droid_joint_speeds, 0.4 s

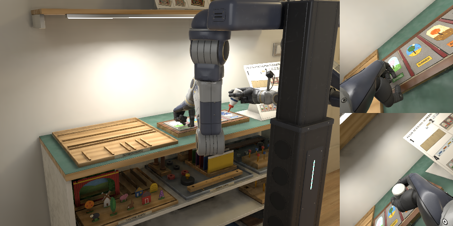R joints -25 -48 17 125 11 4 86, 379 -169 1001, 66 73 -16, 74 -67 0, 8, tips 16 35 123, 23 58 125, 7 59 125, -10 42 57, -22 42 52. L joints -58 3 27 110 -20 -81 29, 417 60 875, -1 -1 -100, -100 -3 1, 11, tips 17 -28 106, 17 -66 109, 6 -43 74, -10 -41 66, -21 -39 60. Torso joints 628. Base. Camera -711 851 1337, 82 -51 -28, -53 -85 -1

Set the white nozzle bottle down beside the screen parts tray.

[-0.10, 0.05, 0.02, 0.00, -0.12, 0.02, -0.13, 0.99, -0.002, 0.000, 0.003, 0.000, 0.000, 0.000, 0.000, 0.000, 0.000, 0.000, 0.000, 0.000, 0.000, 0.000, 0.000, 0.16, 0.19, 0.07, 0.21, 0.11, -0.25, -0.45, 0.88, 0.000, 0.000, 0.000, 0.000, 0.000, 0.000, 0.000, 0.000, 0.000, 0.000, 0.000, 0.000, 0.000, 0.000, 0.000, 0.000, 0.000, 0.000, 0.000]
